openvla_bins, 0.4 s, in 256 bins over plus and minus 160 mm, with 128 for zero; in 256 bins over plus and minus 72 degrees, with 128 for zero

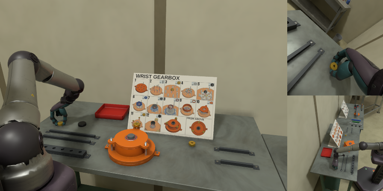R -447 146 1210, 2 93 36, -99 -3 14, 23, tips 15 26 124, 24 65 125, 7 65 125, -9 40 65, -21 39 59. Base. Camera 586, -1 -93 -36

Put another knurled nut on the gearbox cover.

131 111 120 128 127 128 20 128 129 128 128 127 128 127 127 128 128 128 126 129 128 125 128 128 128
